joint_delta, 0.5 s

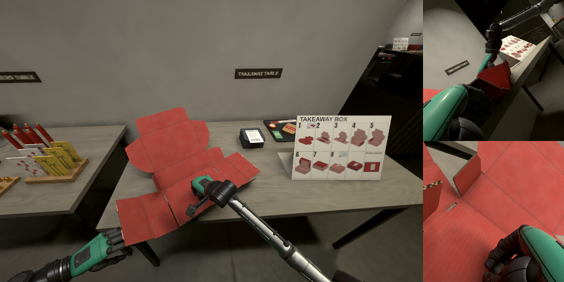R joints 15 16 -40 102 10 -55 14, 461 14 799, 13 8 -99, 85 51 15, 4, tips 15 38 124, 21 57 125, 4 57 125, -13 58 121, -27 60 110. L joints -32 35 11 99 124 -61 -109, 295 246 784, 32 -56 -77, -38 66 -64, 54, tips 15 -12 124, 21 -82 125, 4 -80 126, -13 -82 122, -28 -84 109. Torso joints 301. Base. Head -5 35. Camera 115 -7 1368, 77 -7 -63, -9 -100 1

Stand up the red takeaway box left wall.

R495500497483497512499519t499481503i500500500m500500501r500500500l500500500 L492531508585493551580501t500500500i500500500m500498500r500500500 T499 B500500500
